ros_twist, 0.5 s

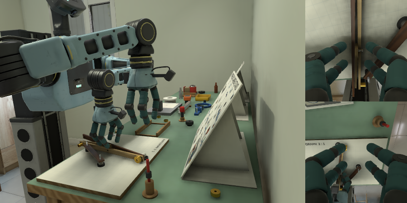R 431 -242 166, 0 0 -100, -19 -98 0, 34, tips 18 -25 131, 19 25 131, -19 25 131, -19 -25 131. L 262 -126 45, -3 10 -99, -39 -92 -8, 30, tips 19 23 131, 19 -23 131, -19 -23 131, -19 23 131. Base. Camera 585 -805 326, -22 96 -20, 98 21 -5

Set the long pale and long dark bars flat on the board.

right_twist: {linear: {x: 0.000, y: 0.000, z: 0.000}, angular: {x: 0.00, y: 0.00, z: 0.00}}
right_gripper: {position: 0.034}
right_thumb: {thumb_x: 0.000, thumb_y: 0.000, thumb_z: 0.000}
right_index: {index_x: 0.000, index_y: 0.000, index_z: 0.000}
right_middle: {middle_x: 0.000, middle_y: 0.000, middle_z: 0.000}
right_ring: {ring_x: 0.000, ring_y: 0.000, ring_z: 0.000}
left_twist: {linear: {x: -0.001, y: 0.002, z: -0.029}, angular: {x: 0.00, y: 0.00, z: 0.00}}
left_gripper: {position: 0.030}
left_thumb: {thumb_x: 0.000, thumb_y: 0.000, thumb_z: 0.000}
left_index: {index_x: 0.000, index_y: 0.000, index_z: 0.000}
left_middle: {middle_x: 0.000, middle_y: 0.000, middle_z: 0.000}
left_ring: {ring_x: 0.000, ring_y: 0.000, ring_z: 0.000}
cmd_vel: {linear: {x: 0.000, y: 0.000}, angular: {z: 0.000}}
